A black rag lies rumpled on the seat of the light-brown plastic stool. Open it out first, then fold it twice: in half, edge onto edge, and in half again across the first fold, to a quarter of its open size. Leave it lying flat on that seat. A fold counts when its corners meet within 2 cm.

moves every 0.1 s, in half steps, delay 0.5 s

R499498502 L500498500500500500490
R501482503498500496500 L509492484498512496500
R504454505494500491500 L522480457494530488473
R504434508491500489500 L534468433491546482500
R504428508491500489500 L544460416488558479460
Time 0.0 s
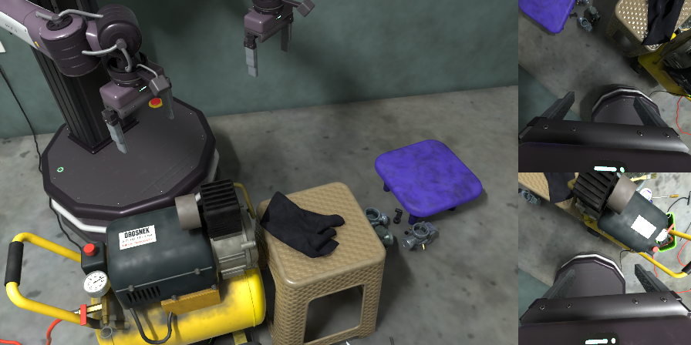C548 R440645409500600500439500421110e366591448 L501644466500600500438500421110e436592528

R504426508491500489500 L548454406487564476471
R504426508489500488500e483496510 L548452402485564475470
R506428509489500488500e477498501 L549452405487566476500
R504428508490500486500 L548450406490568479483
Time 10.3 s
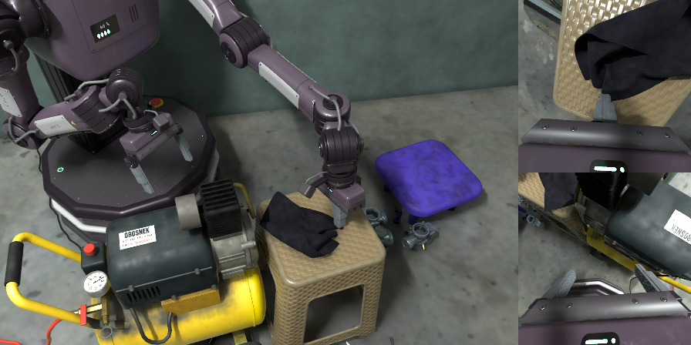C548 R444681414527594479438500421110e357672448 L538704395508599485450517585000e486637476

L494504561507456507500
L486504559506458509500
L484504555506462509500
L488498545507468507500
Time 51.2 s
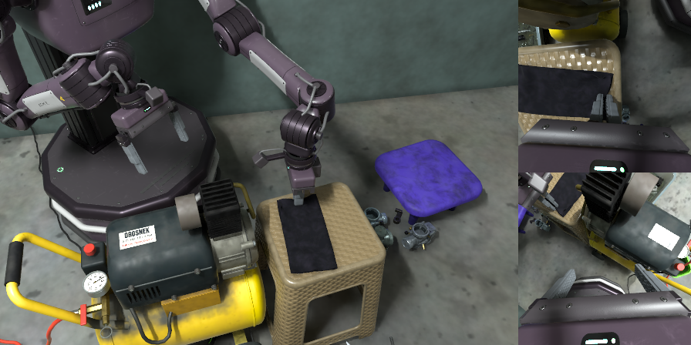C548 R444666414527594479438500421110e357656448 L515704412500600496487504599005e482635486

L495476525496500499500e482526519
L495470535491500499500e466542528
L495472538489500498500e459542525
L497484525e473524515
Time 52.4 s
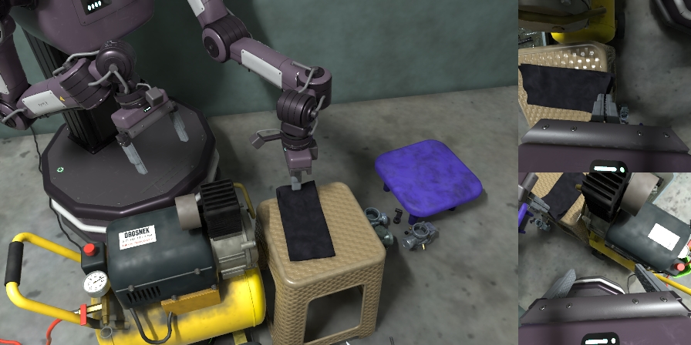C548 R444666414526594479439500421110e357656448 L514698418501599490487510599002e474643491

L503462446513500502500e517450444
L504464445513500502500
L507468441
L508474440
L509486438493500495500
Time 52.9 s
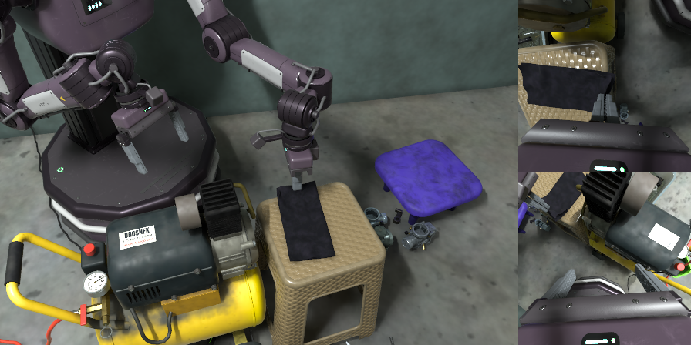C548 R444666414527594479438500421110e357656448 L515697417501600491487509599002e474642488

L510496436487500491500
L509510438477500487500
L509520441471500485500
L506528453473500486500
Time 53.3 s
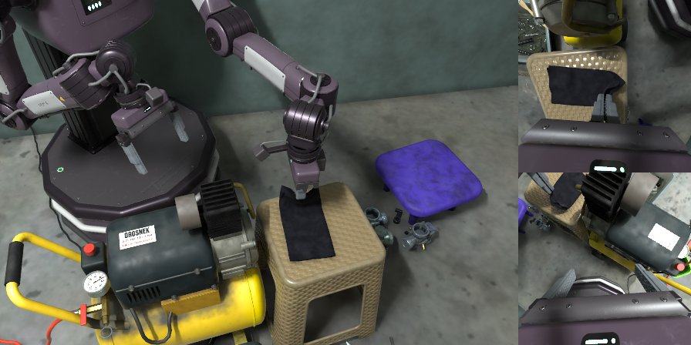C548 R444666414527594479438500421110e357656448 L516689402499600500487500599002e480625474

L505526462475500487500
L503526471476500489500
L501526477476500489500
L499528480478500490500
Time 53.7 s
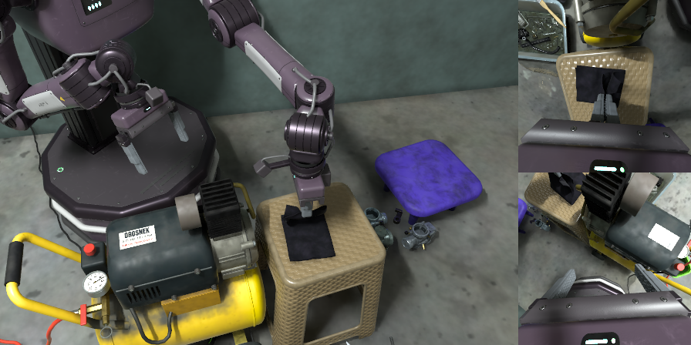C548 R444666414527594479439500421110e357656448 L519690388506599489488512599002e481622472

L500526483481500489500
L501514488487500494500
hold
L499498502498500499500
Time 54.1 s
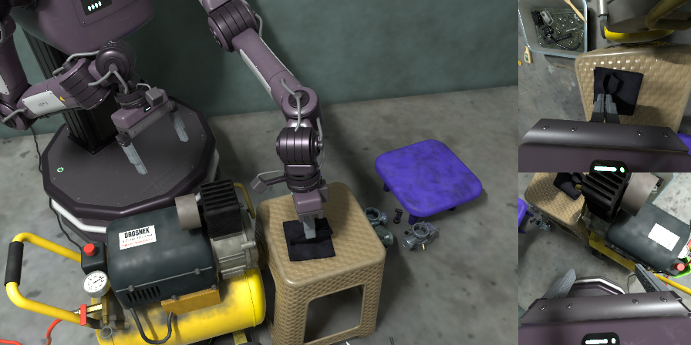C548 R444666414527594479438500421110e357656448 L520695381514596474489527596002e480626475

hold
hold
hold
L500494500500500500521
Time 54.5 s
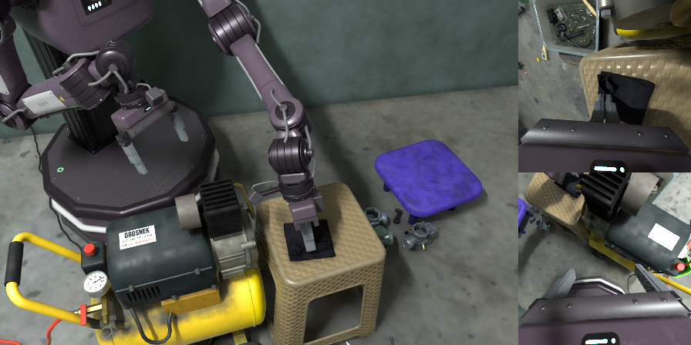C548 R444666414527594479438500421110e357656448 L520700377520590462491541591002e480631479

L500490500
L499490497
L500496493498500499500
L501498488492500497500
L501498488487500494500
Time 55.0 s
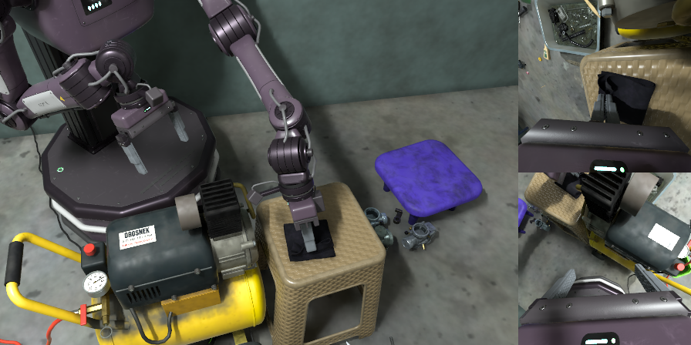C548 R444666414527594479438500421110e357656448 L520700377521590462491541591002e480631479

L501498488487500494500
L501498488491500496500
L501498488495500497500
L501494491
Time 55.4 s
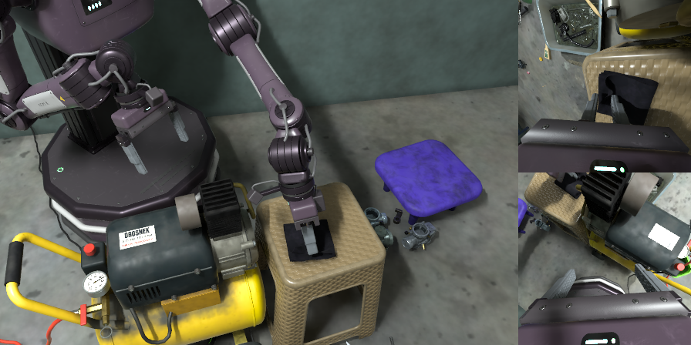C548 R444666414527594479438500421110e357656448 L520699376521590461491541591023e480630479

L499480497502500501500
L498466503505500503500
L498460511507500505500
L497460518509500504500
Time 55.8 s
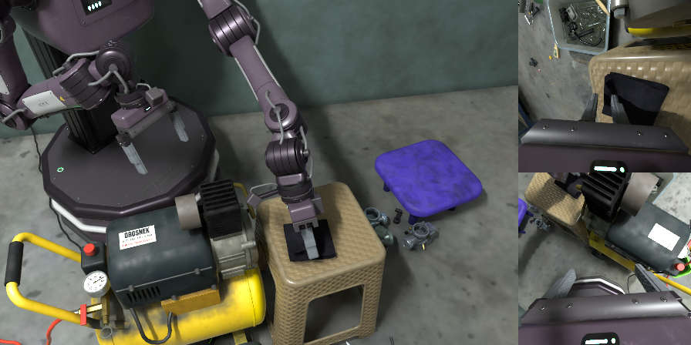C548 R444666414527594479438500421110e357656448 L521699373524585454493549587023e479632480

L497462522509500504500
L496468524507500505500
L497482518505500503500
L500494507
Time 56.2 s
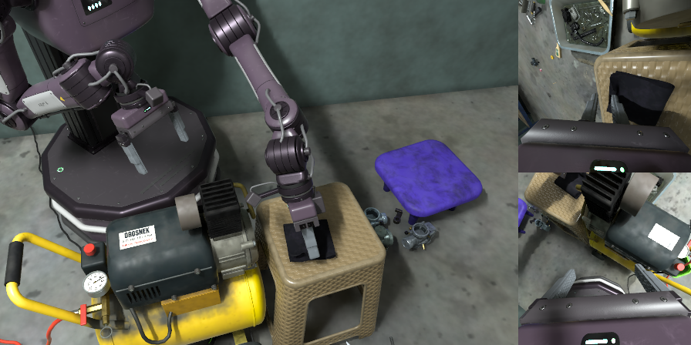C548 R444666414527594479438500421110e357656448 L521694372524586456493547588023e480631480

hold
hold
L494504498493470517503
L491512496486440534496
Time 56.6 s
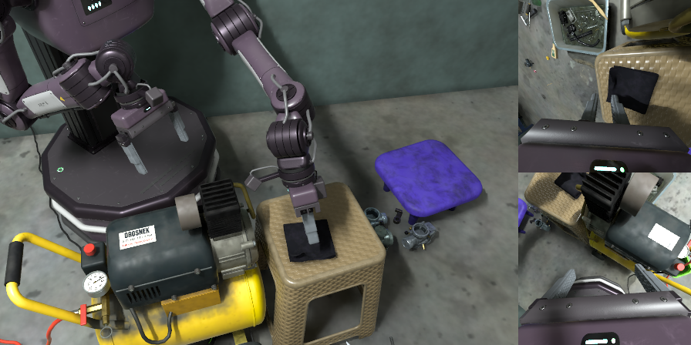C548 R444666414527594479438500421110e357656448 L520688376521589460491542590023e481632481

L488514496484430540500
L489510495484428540494
L489510495484428540500
L488512496485430539500
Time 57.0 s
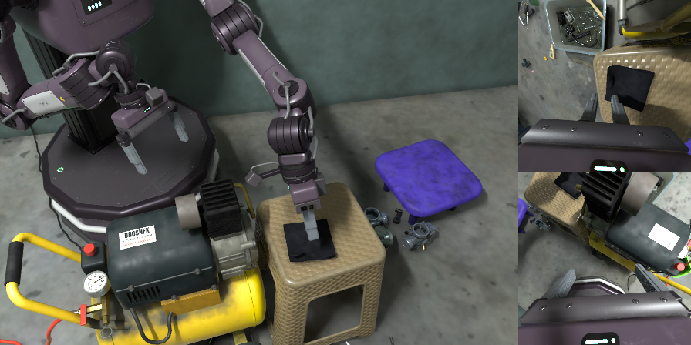C548 R444666414527594479438500421110e357656448 L520687377521590462491541591023e481631481

L489512495485430539500
L489514495485430539496e482506497
L489516495485430539500e495504504
L492516497485434536500e499504504
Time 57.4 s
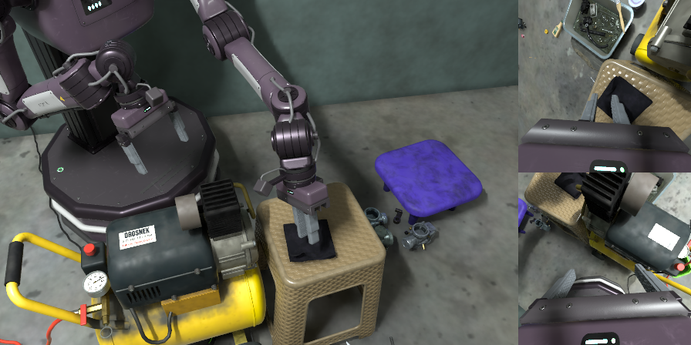C548 R444666414527594479438500421110e357656448 L518690375513591460432538563017e473635478

L493518495489454526500e503500502
L495522494494476513500e503494495
L497522493497490505500e504490491
L497520493499498502500e505488489
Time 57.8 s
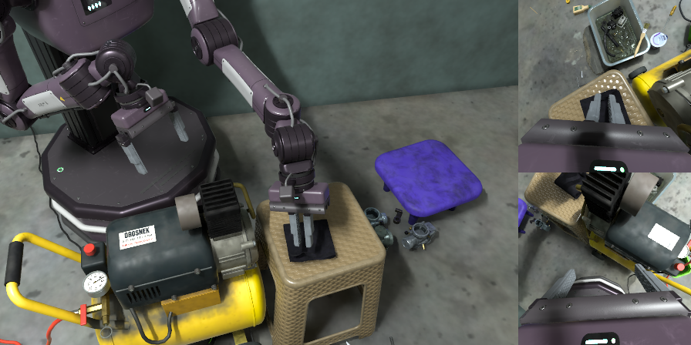C548 R444666414527594479439500421110e357656448 L515694374509589456402517514013e468637478

L499518494
L499514494
L498506496
L497500501
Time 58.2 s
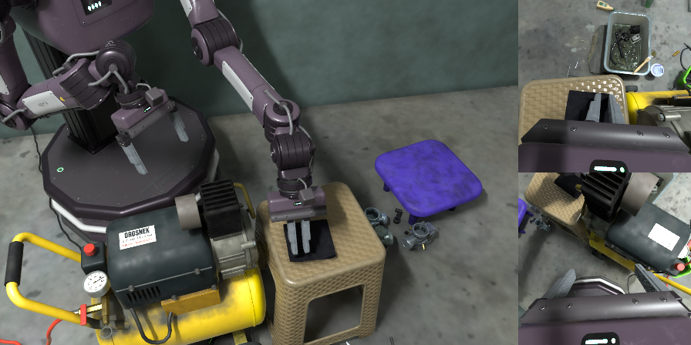C548 R444666414527594479438500421110e356656448 L514699373508587452401500484013e469637478

L498486503
L501472506
L505460511
L509456516
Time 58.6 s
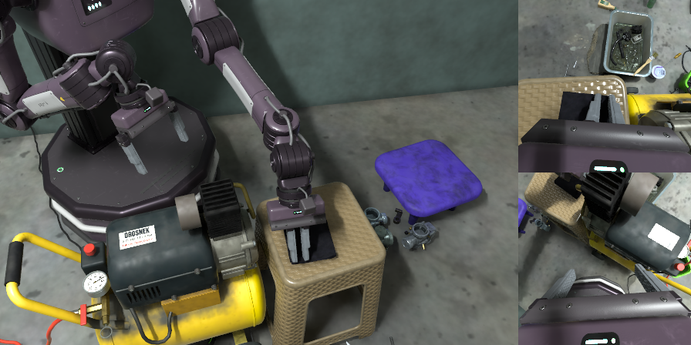C548 R444666414527594479438500421110e357656448 L514702371508587452401500483013e470635476

L511458522
L511462522
L507476515
hold
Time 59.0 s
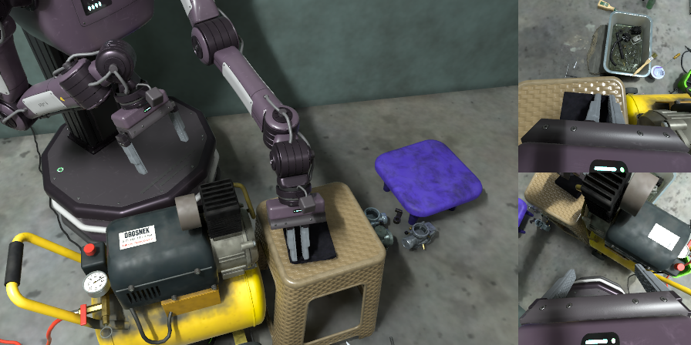C548 R444666414527594479438500421110e357656448 L514698372508587452401500483013e469637477

hold
hold
hold
hold
